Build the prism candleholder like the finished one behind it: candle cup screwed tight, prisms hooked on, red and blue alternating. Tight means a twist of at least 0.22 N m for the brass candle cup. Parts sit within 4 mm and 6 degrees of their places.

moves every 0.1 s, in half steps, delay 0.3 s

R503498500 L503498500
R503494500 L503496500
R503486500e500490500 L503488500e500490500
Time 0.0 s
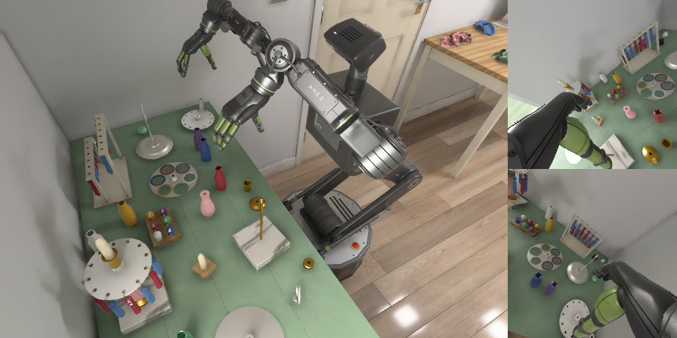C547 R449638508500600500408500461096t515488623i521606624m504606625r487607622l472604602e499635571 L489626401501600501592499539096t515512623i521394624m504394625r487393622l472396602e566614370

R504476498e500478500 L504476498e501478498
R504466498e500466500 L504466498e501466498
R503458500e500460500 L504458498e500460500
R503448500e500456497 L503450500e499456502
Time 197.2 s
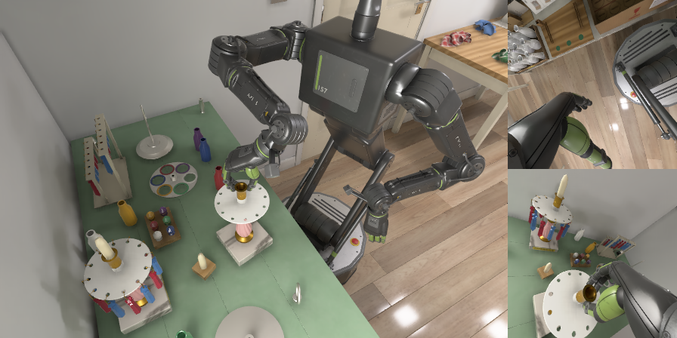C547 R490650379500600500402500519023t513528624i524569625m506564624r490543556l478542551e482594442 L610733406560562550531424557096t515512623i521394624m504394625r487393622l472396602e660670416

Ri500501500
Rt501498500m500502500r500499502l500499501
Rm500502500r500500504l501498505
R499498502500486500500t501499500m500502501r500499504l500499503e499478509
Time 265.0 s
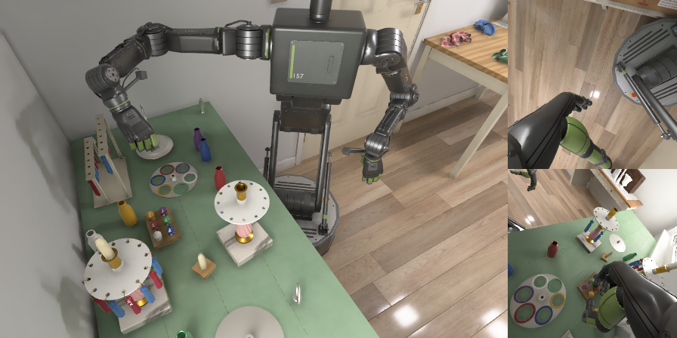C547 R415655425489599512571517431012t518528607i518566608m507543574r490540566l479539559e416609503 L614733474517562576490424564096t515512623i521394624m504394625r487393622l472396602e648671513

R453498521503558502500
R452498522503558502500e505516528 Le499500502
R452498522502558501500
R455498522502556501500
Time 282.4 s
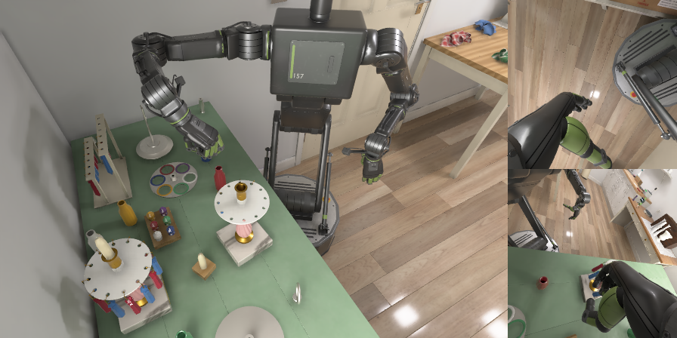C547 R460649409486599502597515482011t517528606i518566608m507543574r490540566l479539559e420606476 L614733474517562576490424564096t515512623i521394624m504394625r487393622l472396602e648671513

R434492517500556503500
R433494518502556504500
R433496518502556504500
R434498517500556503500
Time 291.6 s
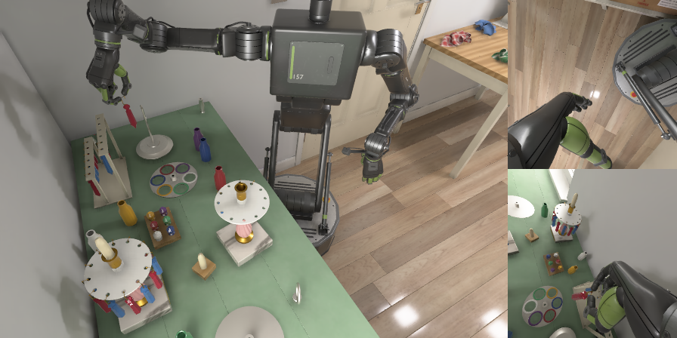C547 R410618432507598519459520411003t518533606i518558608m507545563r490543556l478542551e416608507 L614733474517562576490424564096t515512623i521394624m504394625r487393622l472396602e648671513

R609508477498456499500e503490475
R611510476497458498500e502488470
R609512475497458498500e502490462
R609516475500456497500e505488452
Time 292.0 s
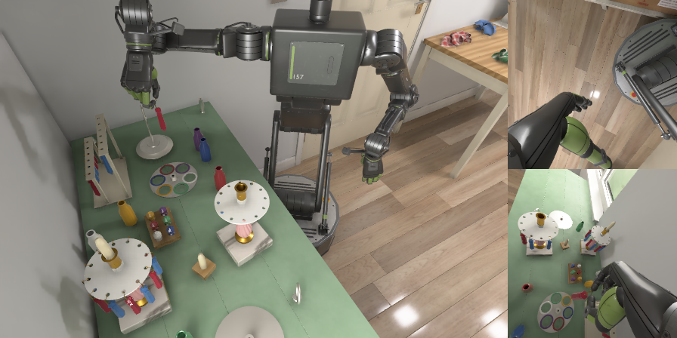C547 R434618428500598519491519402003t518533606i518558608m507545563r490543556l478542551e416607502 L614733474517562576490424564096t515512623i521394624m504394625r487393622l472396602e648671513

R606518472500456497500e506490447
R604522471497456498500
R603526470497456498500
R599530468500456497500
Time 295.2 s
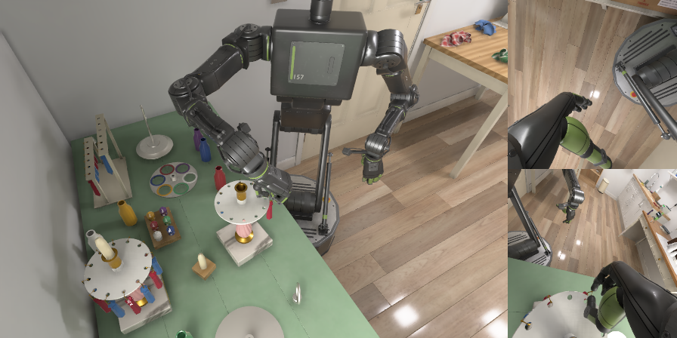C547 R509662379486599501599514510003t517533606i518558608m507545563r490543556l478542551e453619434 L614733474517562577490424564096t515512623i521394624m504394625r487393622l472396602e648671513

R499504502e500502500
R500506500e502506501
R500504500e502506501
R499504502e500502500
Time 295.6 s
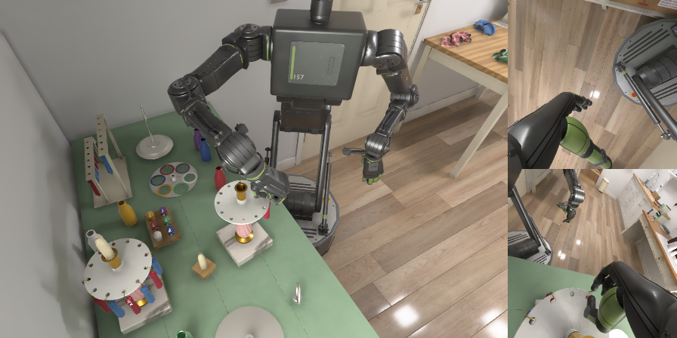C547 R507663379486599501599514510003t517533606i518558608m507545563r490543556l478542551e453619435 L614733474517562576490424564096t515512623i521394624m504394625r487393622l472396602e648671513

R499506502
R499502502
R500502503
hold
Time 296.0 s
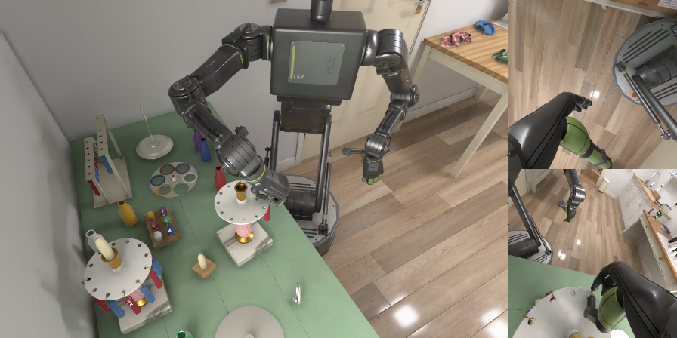C547 R507665378486599501598514510003t517533606i518558608m507545563r490543556l478542551e453620435 L614733474517562577490424564096t515512623i521394624m504394625r487393622l472396602e648671513

hold
Rt500501499i501497499
Rt501500500i500499500
Rt500498500i500502500
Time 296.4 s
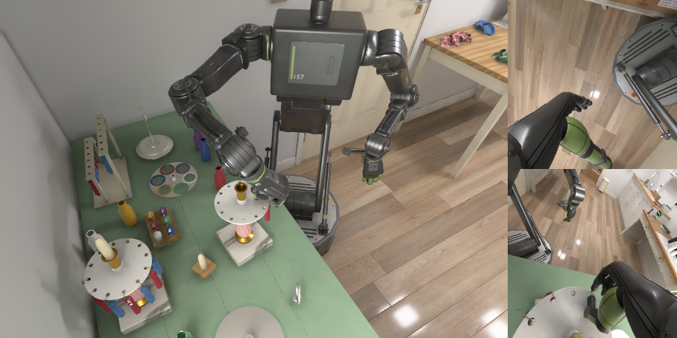C547 R507665378486599501599514510003t517533606i518558608m507545563r490543556l478542551e453620435 L614733474517562576490424564096t515512623i521394624m504394625r487393622l472396602e648671513

Rt500495502i499505500
Rt500493501i499508499m500499503r500499502l500499501
Rt500492502m500499506r500497503l501498505
Rt500493501i500503500r500498506l500499504
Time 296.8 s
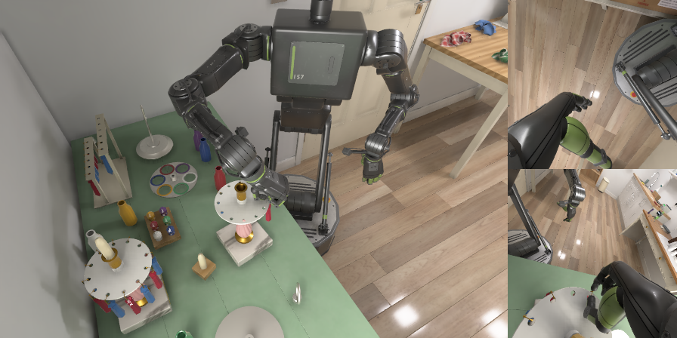C547 R508665378486599501599514510004t517533606i518559608m507545563r490543556l478542551e453620435 L614733474517562577490424564096t515512623i521394624m504394625r487393622l472396602e648671513

Rt500496500m499500506r500499504l501498504
R499496502m499500505r500500503l501499504
R500490500m500499505r500500502l501499504
R502484501t500501500r500500502l500501503
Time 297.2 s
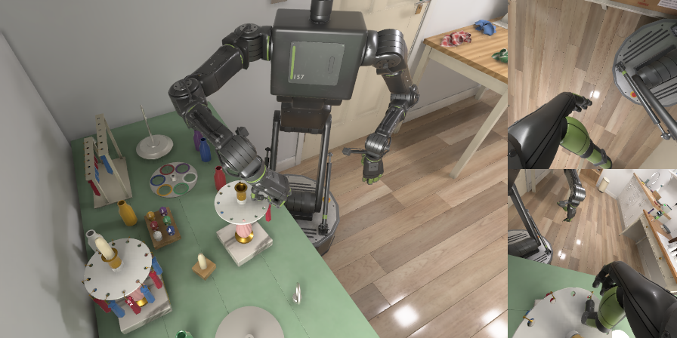C547 R508665378486599501598514510015t517525607i517566608m507544568r490540560l478540555e453620435 L614733474517562576490424564096t515512623i521394624m504394625r487393622l472396602e648671513

R503482502t500504500r500500502l500500502
R503486502m500500501r500500502
Rr500500502
Rr500500502
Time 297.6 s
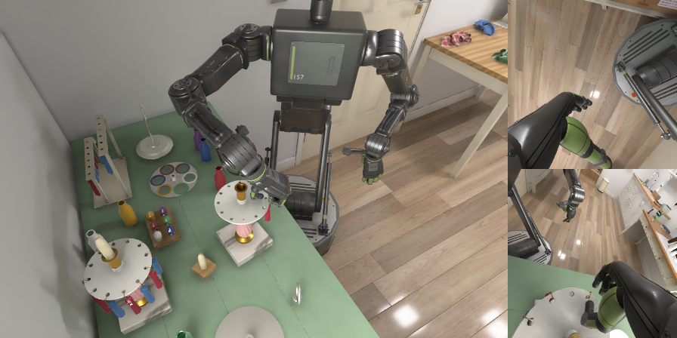C547 R508663378486599501599514510015t517525607i518566608m506543574r490540563l478539559e453619435 L614733474517562577490424564096t515512623i521394624m504394625r487393622l472396602e648671513

hold
hold
hold
R499498504
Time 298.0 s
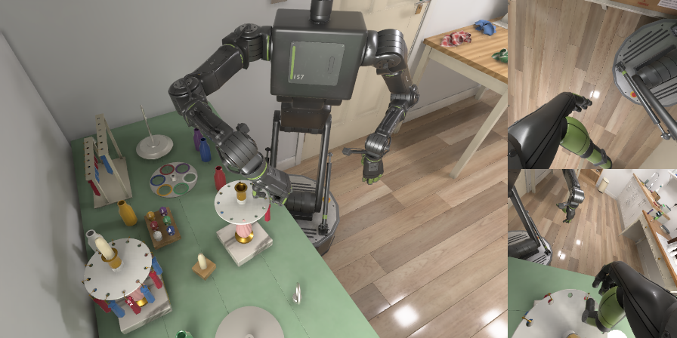C547 R508662378486599501599514510011t517528607i518566608m506543574r490540566l478539560e453619434 L614733474517562577490424564096t515512623i521394624m504394625r487393622l472396602e648671513

R498498506
R497498505
hold
hold
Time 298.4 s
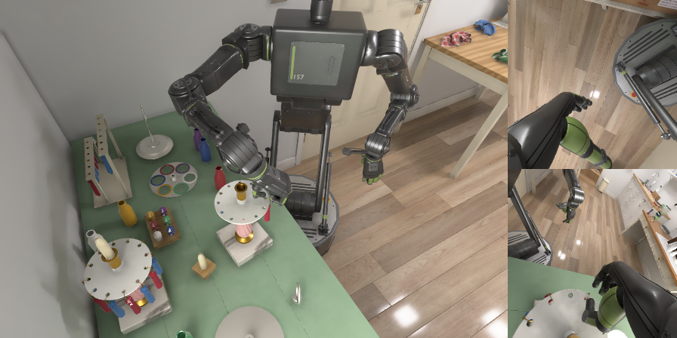C547 R508662379486599501599514510011t517528607i518566608m506543574r490540566l478539560e453619434 L614733474517562577490424564096t515512623i521394624m504394625r487393622l472396602e648671513

R499478504500502500500
R497458510500508500500
R492444519499518502500
R481438526499530502500
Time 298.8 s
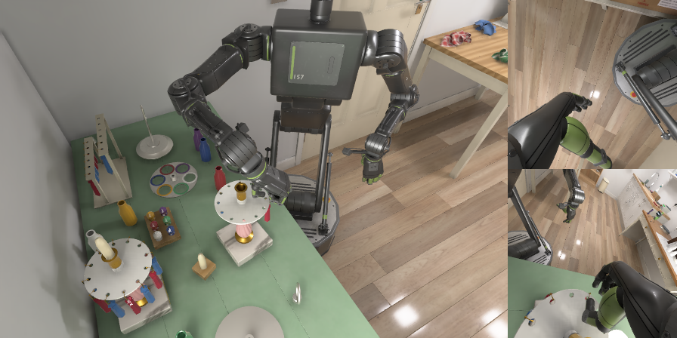C547 R508662379486599501599514509011t517528607i518566608m506543574r490540566l478539560e453619435 L614733474517562577490424564096t515512623i521394624m504394625r487393622l472396602e648671513

R464442536499542502500e443470543
R450450543499552502500e432472557
R437458543502556501500e430478568
R425466543502558501500e436478572
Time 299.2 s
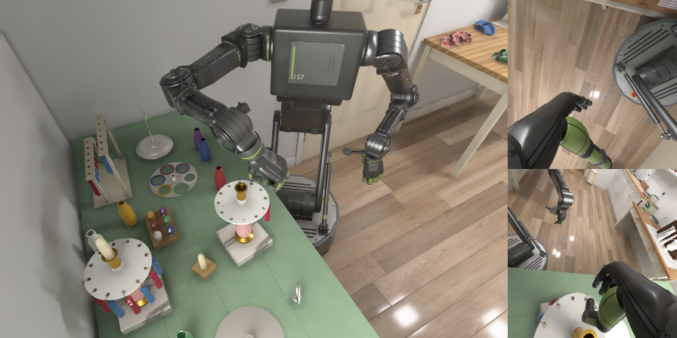C547 R505650383485599503599515492011t517528607i518566608m506543574r490540566l478539560e448614438 L614733474517562577490424564096t515512623i521394624m504394625r487393622l472396602e648671513

R417472541500558503500
R411478542500558503500
R405476540500558503500
R401484540503558502500
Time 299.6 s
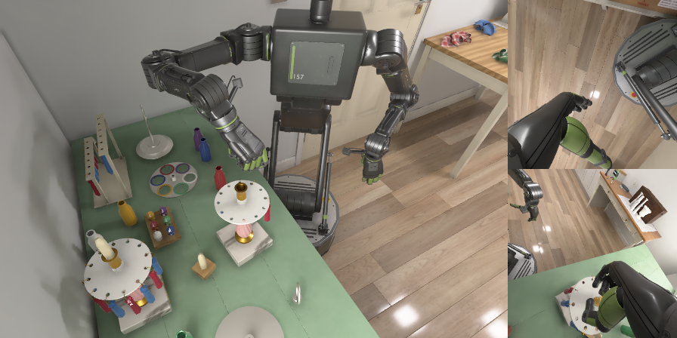C547 R490642393487599509586516452011t517528607i518566608m506543574r490540566l478539560e433608452 L614733474517562576490424564096t515512623i521394624m504394625r487393622l472396602e648671513

R400488537502556501500
R398490536502556501500
R398492536503554502500
R398494533503552502500e484498570
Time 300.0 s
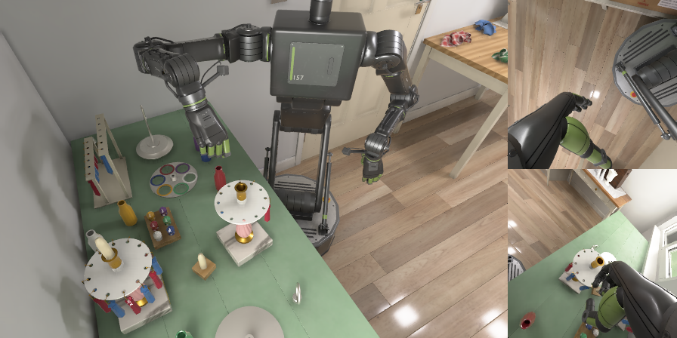C547 R469638402491598515557518420011t517528607i518566608m506543574r490540566l478539560e422607471 L614733474517562576490424564096t515512623i521394624m504394625r487393622l472396602e648672513

R396496532503552502500e488498568
R396500532502552504500
R395504530503552502500
R397504530502552501500
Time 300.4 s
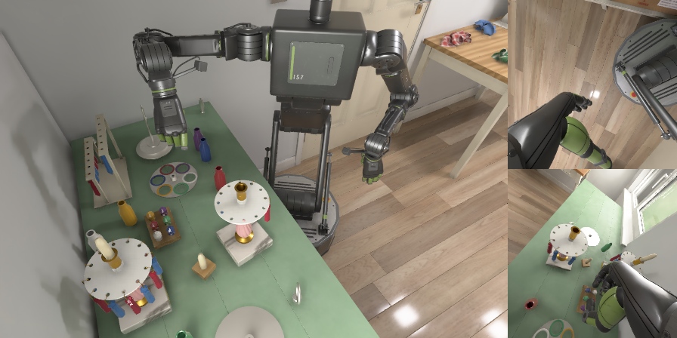C547 R447637410498598519520519404011t517528607i518566608m506543574r490540566l478539560e417608488 L614733474517562576490424564096t515512623i521394624m504394625r487393622l472396602e648672513

R397506530502552501500
R396508532503552502500
R396512532503552502500
R399516531502552501500
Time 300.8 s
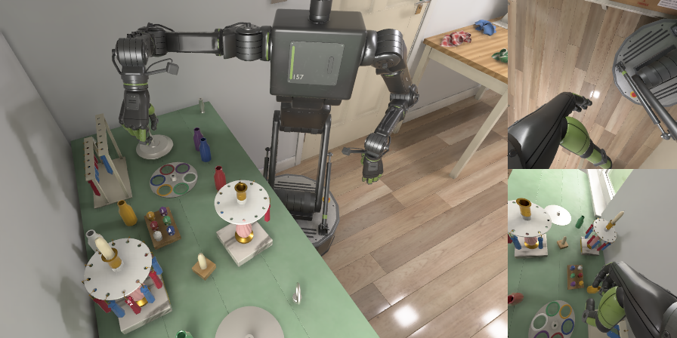C547 R424638418506598520481520404011t517528607i518566608m506543574r490540566l478539560e416609501 L614733474517562576490424564096t515512623i521394624m504394625r487393622l472396602e648671513

R399520531502554501500
R401524532502554501500
R405532533502554501500
R412538533502554501500
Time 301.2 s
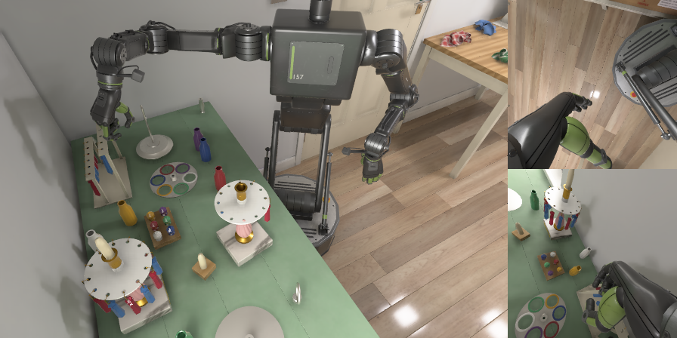C547 R401641425514597518445522419011t517528607i518566608m506543574r490540566l478539560e416610508 L614733474517562576490424564096t515512623i521394624m504394625r487393622l472396602e648671513

R429546530503548500500
R447548523502540501500
R470544515502526501500
R487538508502514501500
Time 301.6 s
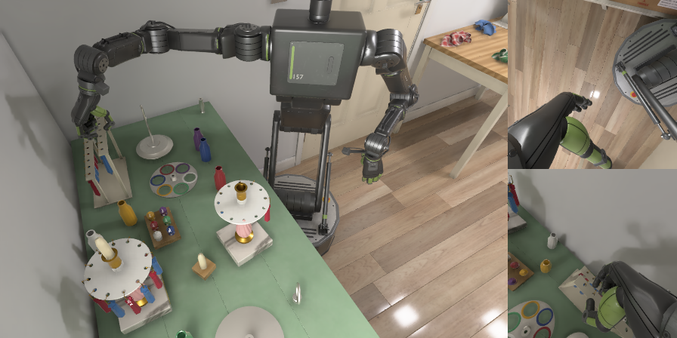C547 R381649433521597512418524448011t517528607i518566608m506543574r490540566l478539560e416610510 L614733474517562576490424564096t515512623i521394624m504394625r487393622l472396602e648671513

R498520503
R502506501
hold
hold
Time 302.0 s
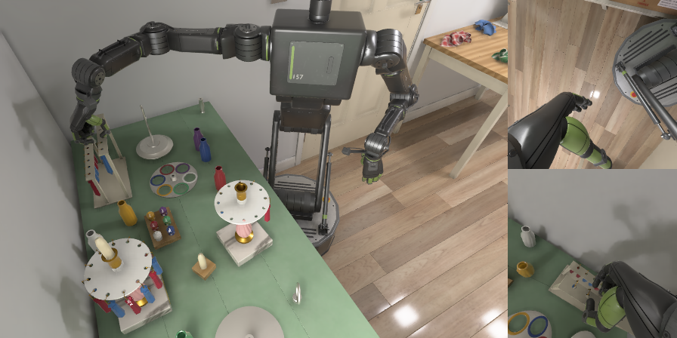C547 R375659436523597509410525464011t517528607i518566608m506543574r490540566l478539560e416610510 L614733474517562576490424564096t515512623i521394624m504394625r487393622l472396602e648671513

hold
hold
R503498495
R505498493
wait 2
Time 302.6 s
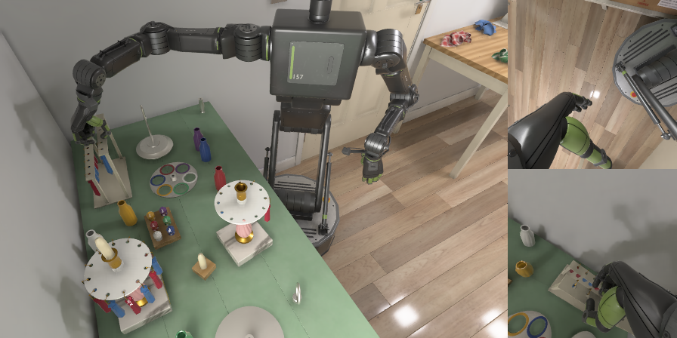C547 R375659436522597509410524463011t517528607i518566608m506543574r490540566l478539560e416610510 L614733474517562576490424564096t515512623i521394624m504394625r487393622l472396602e648671513

hold
R498504499500502500500
R495512497
R498514496
R500512497
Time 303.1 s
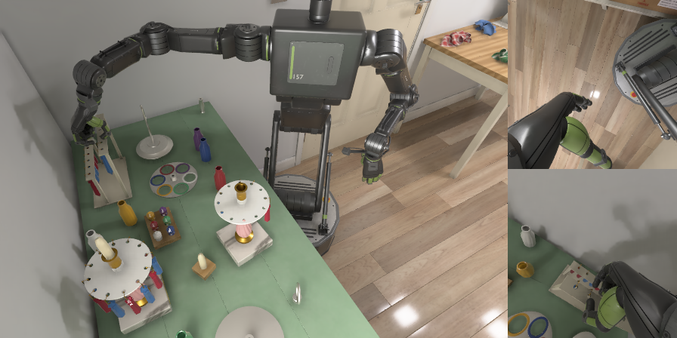C547 R375659435522597509410524463011t517528607i518566608m506543574r490540566l478539560e416611510 L614733474517562576490424564096t515512623i521394624m504394625r487393622l472396602e648671513

hold
hold
Rt500504500i500495499
hold
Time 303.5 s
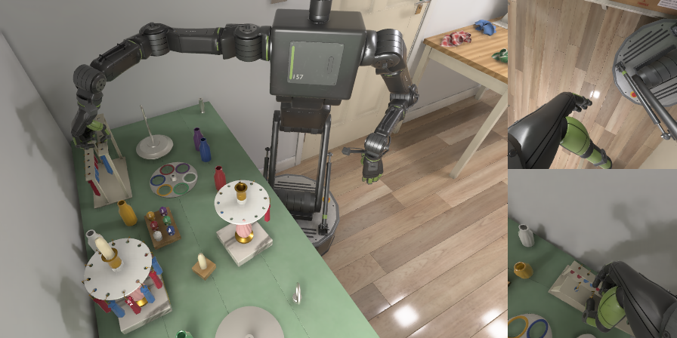C547 R374662435523597509410524464011t517528606i518566608m506543574r490540566l478539560e416611509 L614733474517562576490424564096t515512623i521394624m504394625r487393622l472396602e648671513

Ri500495500
Rt500503500i500495500
hold
Ri500495500
Rt500499500i500499499
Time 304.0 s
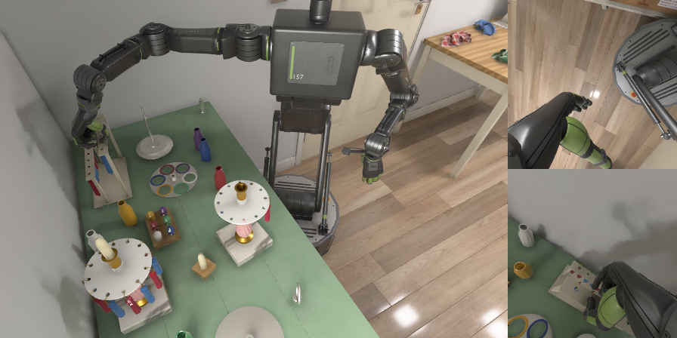C547 R374662435523597509410524464006t517531606i518561608m506543574r490540566l478539560e416611509 L614733474517562576490424564096t515512623i521394624m504394625r487393622l472396602e648671513

Rt501502499i501497498m500500498r500500498l501501498
Rm500500497r500500497
Rt501504499i501496498m500500497l501500497
R503498500t500503499m500500497r500500497l500500497
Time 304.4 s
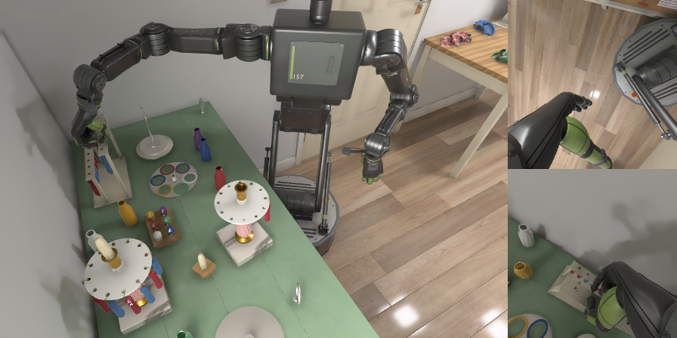C547 R374662435523597509410524464004t517532606i518558609m506543574r490540566l478539560e416611509 L614733474517562576490424564096t515512623i521394624m504394625r487393622l472396602e648671513

Rm500500497r500500497
R501498498m500500497l500500498
R501494498i500494498m500500497r500500497l501501498
R503490500
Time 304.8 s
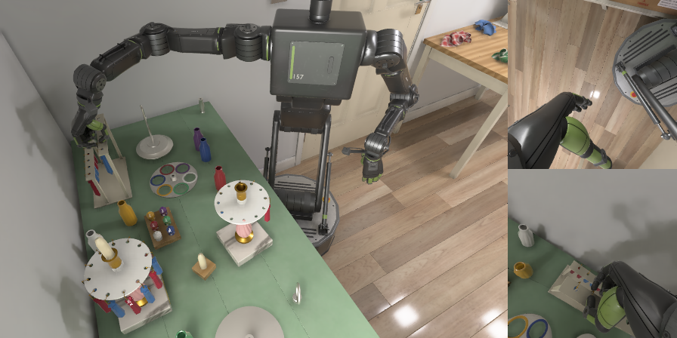C547 R374662435523597509410524464003t518533606i519559608m506543571r490540563l479539556e416611509 L614733474517562576490424564096t515512623i521394624m504394625r487393622l472396602e648671513

Rm500500497r500501497l500501498
hold
Rt499503498i501495497m500500497l500501498
hold
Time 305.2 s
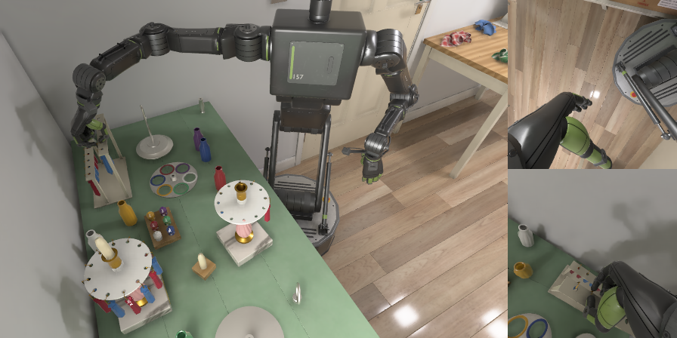C547 R374661435523597509410524464003t518533606i518558608m507544567r490540559l479540554e416611509 L614733474517562576490424564096t515512623i521394624m504394625r487393622l472396602e648671513

R502496497m500501498r500501499
R502490497
R501486498
R497486498m500501499r499501499
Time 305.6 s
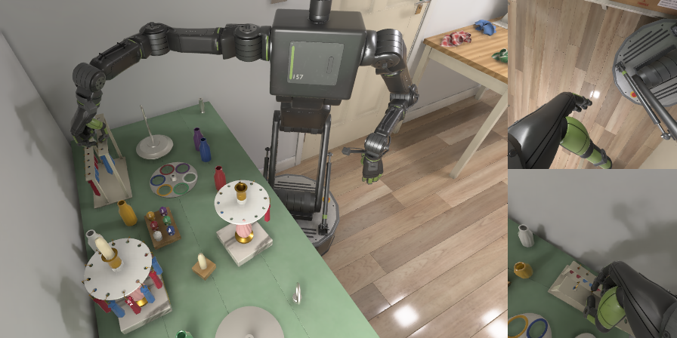C547 R374661435523597509410524464003t518533606i518558608m507544564r490541557l479541552e416611509 L614733474517562576490424564096t515512623i521394624m504394625r487393622l472396602e648671513

R491490496
R486492492
R483492490
R483484490
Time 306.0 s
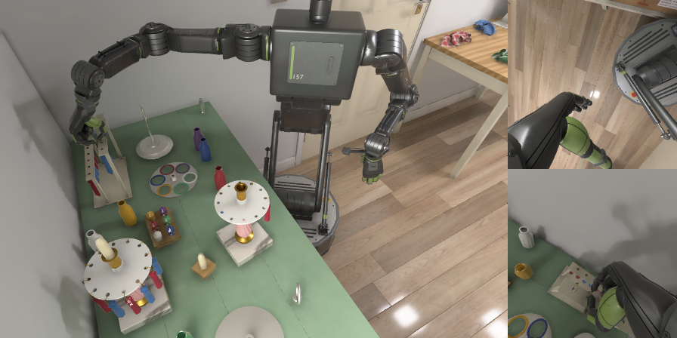C547 R373659435522597509410524464003t518533607i518558608m507545563r490542557l479541551e416611509 L614733474517562576490424564096t515512623i521394624m504394625r487393622l472396602e648671513

R489470492
R496456495
R501446498
R500434500
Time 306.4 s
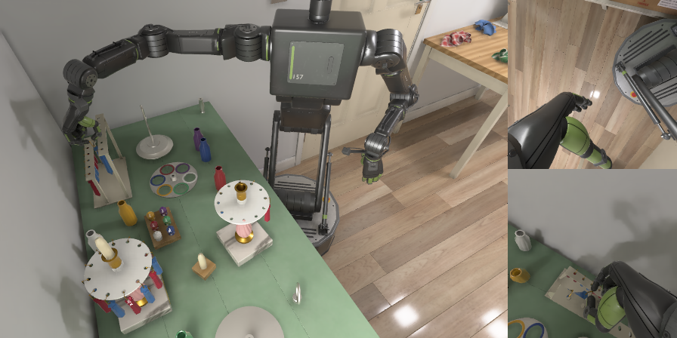C547 R369657433523597509410524464003t518533607i518558608m507545562r490542556l478541551e416611505 L614733474517562576490424564096t515512623i521394624m504394625r487393622l472396602e648671513

R501422498
R502416497e503484475
R504412498502498501500e503478472
R510404497502490501500e506474467
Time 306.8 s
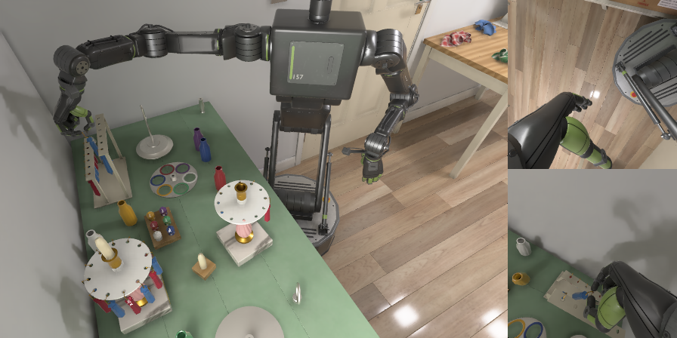C547 R369646433523597509410524464003t518533607i518558608m507545562r490542556l478541551e416610502 L614733474517562576490424564096t515512623i521394624m504394625r487393622l472396602e648671513

R515398496500480500500
R523398495499470502500
R534408490499460502500
R544424490499452502500
